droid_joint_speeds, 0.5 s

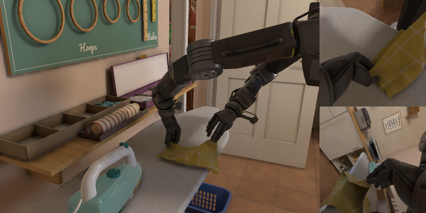R joints 49 18 -96 106 7 -25 16, 357 169 972, 42 41 -81, -14 91 39, 0, tips 14 37 105, 20 41 105, 6 40 106, -11 38 103, -23 40 92. L joints 78 20 -117 58 107 -63 -62, 526 169 907, -7 54 -84, 19 83 52, 11, tips 13 -26 104, 18 -50 105, 3 -50 105, -11 -49 102, -23 -51 92. Torso joints 871. Base. Camera 79 1016 1366, 48 -82 -30, -86 -50 0

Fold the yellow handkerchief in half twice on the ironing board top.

[0.00, 0.00, 0.00, 0.00, 0.00, 0.00, 0.00, 1.00, 0.000, 0.000, 0.000, 0.000, 0.000, 0.000, 0.000, 0.000, 0.000, 0.000, 0.000, 0.000, 0.000, 0.000, 0.000, 0.00, 0.00, 0.00, -0.01, 0.00, 0.00, 0.00, 1.00, 0.000, -0.012, 0.000, 0.000, 0.017, -0.002, 0.000, 0.015, -0.001, 0.000, 0.017, -0.001, 0.000, 0.018, 0.000, 0.000, 0.000, 0.000, 0.000]
